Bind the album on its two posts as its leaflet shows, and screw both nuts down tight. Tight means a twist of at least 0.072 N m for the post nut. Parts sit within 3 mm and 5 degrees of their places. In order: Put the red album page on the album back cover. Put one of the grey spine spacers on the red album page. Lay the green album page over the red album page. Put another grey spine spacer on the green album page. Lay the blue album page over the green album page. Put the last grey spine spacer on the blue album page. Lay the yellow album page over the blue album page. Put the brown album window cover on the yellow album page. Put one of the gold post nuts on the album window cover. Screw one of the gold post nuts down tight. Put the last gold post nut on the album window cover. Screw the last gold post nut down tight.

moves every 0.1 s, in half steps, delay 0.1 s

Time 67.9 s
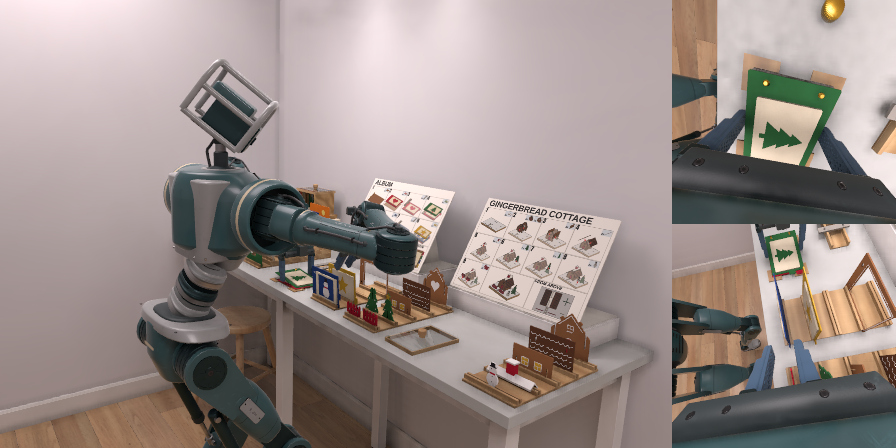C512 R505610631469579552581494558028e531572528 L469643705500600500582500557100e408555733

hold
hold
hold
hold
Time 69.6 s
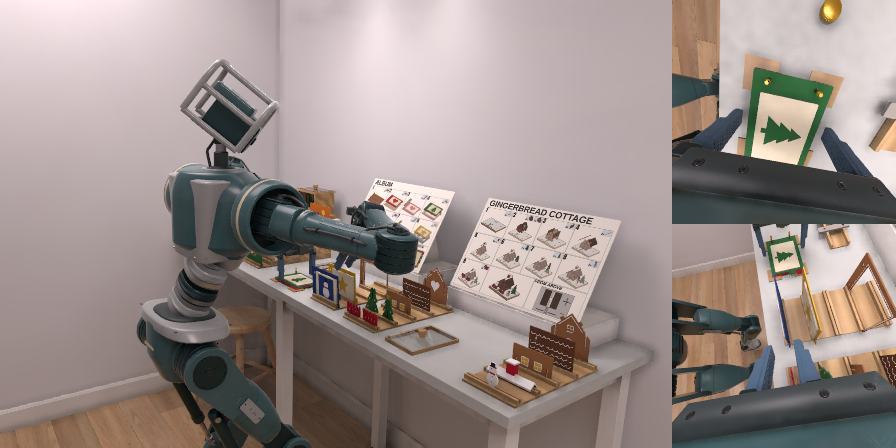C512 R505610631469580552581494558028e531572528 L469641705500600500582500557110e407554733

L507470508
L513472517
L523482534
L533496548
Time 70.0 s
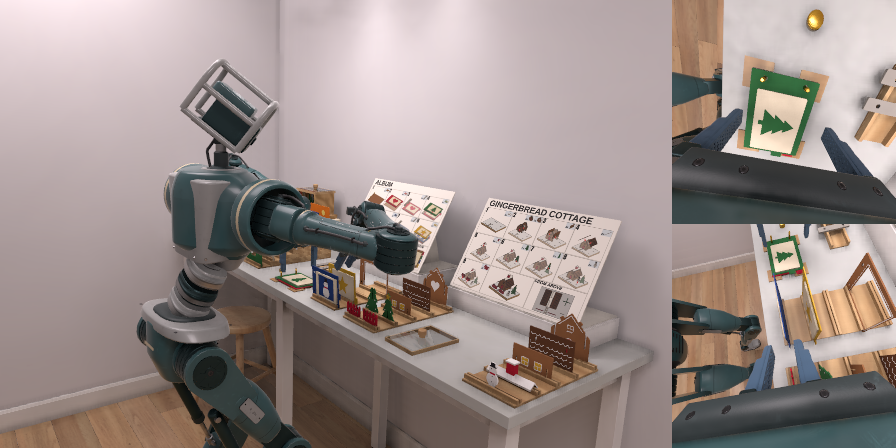C512 R505610631469580552581494558028e531572528 L472634709500600500582500557110e406551733

L543502558
L548502561
L546500561e530504494
L544500561e528504494
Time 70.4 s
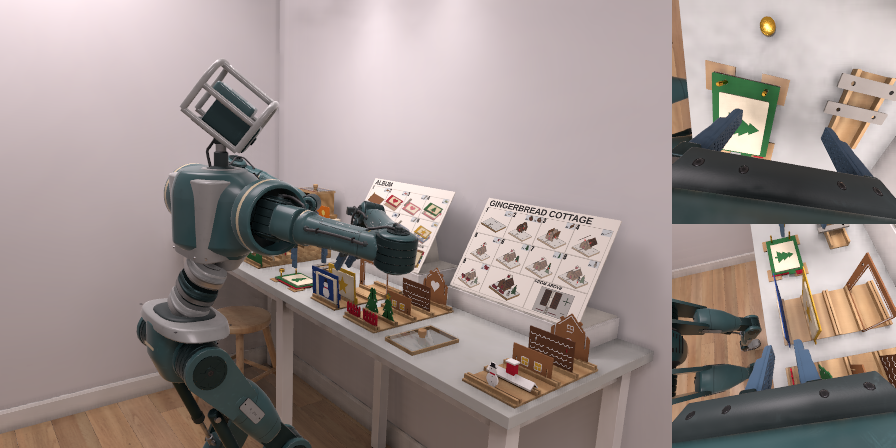C512 R505610631469580552581494558028e531572528 L482634722499600500582501557110e412553732

L546498561500500498500e532508493
L546500561e537514491
L544504554e537516490
L539508547e539516488
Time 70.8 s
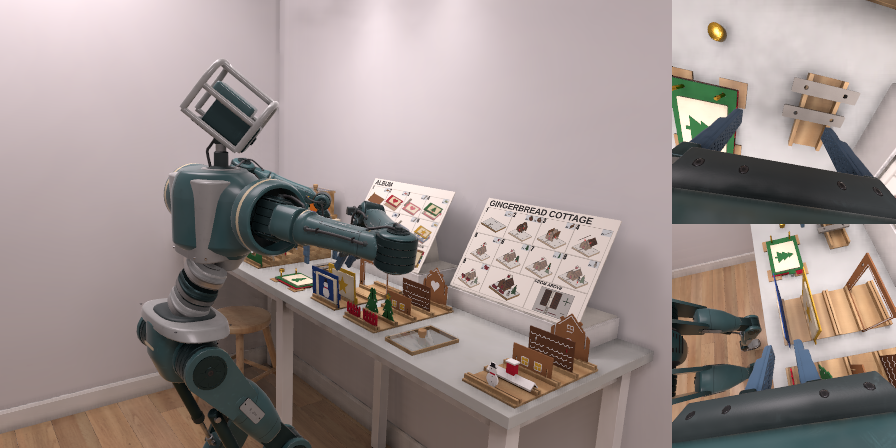C512 R505610631469580552581494558028e531572528 L491634733500600500582500557110e418555730

L532512533
L522514521
L516514512
L511510506
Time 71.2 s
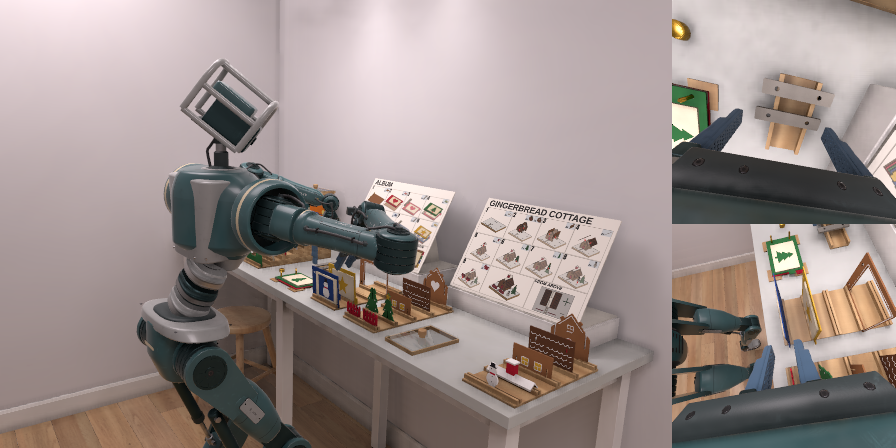C512 R505610631469580552581494558028e531572528 L497637740500600500582500557110e426559728

L505506503
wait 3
L500500500
hold
hold
L500504500
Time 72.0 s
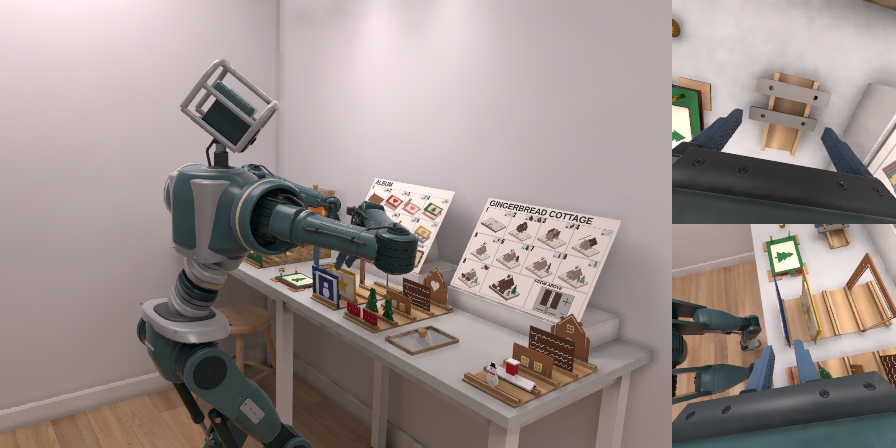C512 R505610631469580552581494558028e531572528 L498638740500600500582500557110e427560727

L498508500
L498512500
L498514500
L500514500
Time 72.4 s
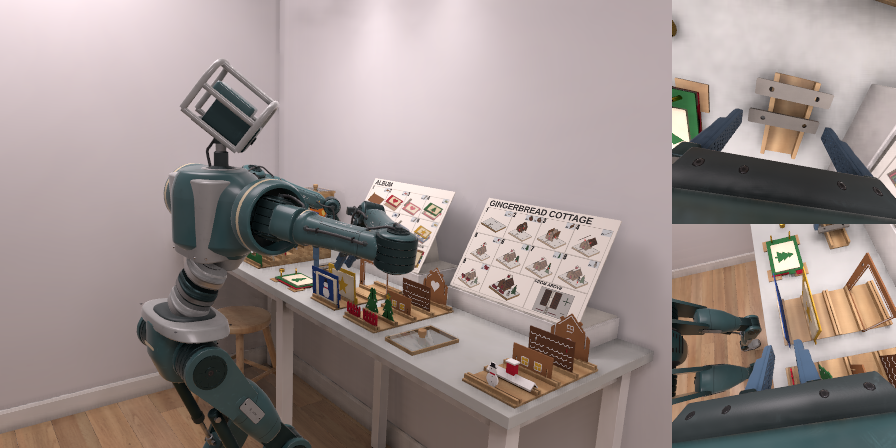C512 R505610631469580552581494558028e531572528 L498640740500600500582500557110e427561727

L500512502
L500510500
L500508500
hold
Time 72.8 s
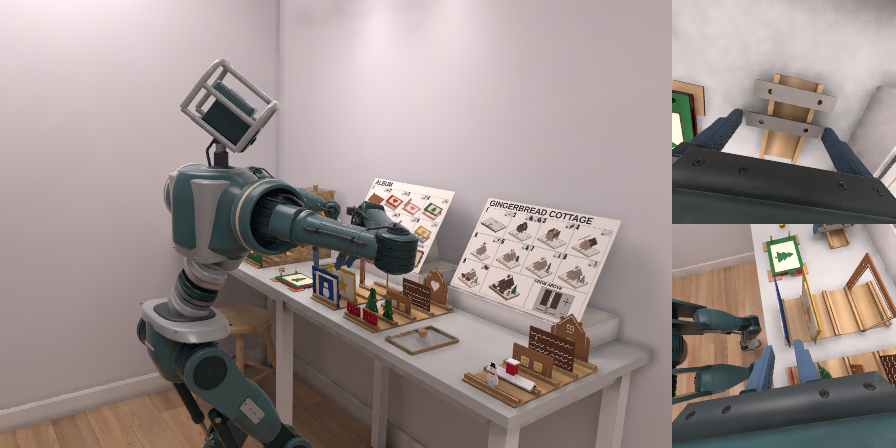C512 R505610631469580552581494558028e531572528 L498643740500600500582500557110e427562727

hold
L500500500500500500494
hold
hold
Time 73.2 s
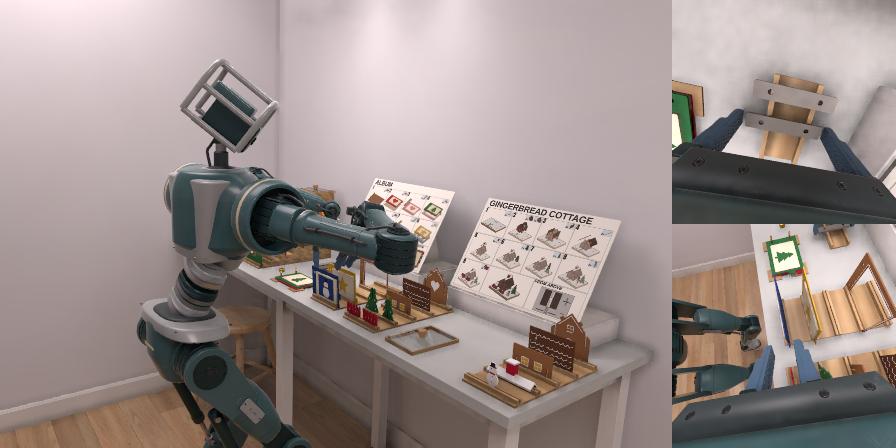C512 R505610631469580552581494558028e531572528 L497643740500600500582500557104e427562727

L500500500500500500494
hold
L500500500500500500494
hold
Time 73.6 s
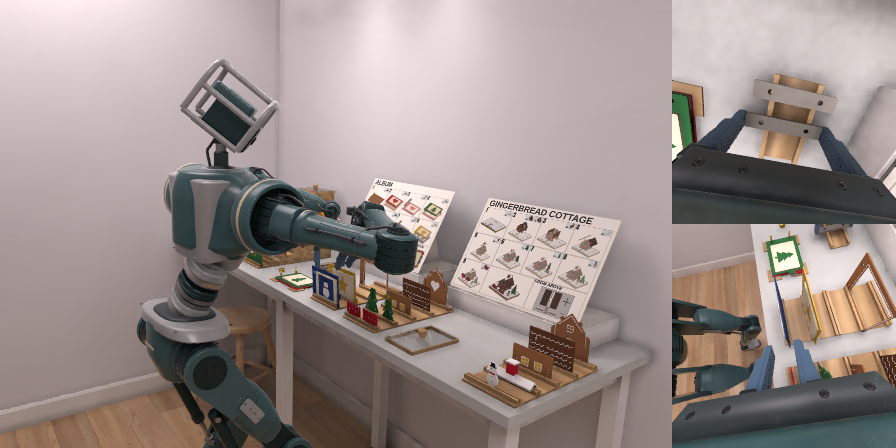C512 R505610631469580552581494558028e531572528 L497643740500600500582500557100e427562727

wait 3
L500494500
L500486500
L498478498
L493474496
